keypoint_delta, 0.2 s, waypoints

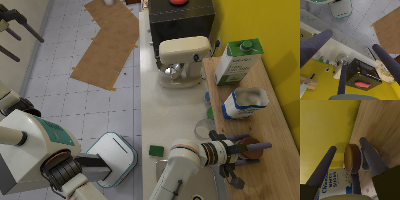R 267 553 52, 95 27 12, -2 48 -88, 71. L -551 410 435, 0 100 0, -74 0 68, 116. Camera 2013, -12 91 39, 99 13 0

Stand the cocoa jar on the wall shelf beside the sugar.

R500499502503481534498522462 L499500500501500501501500501
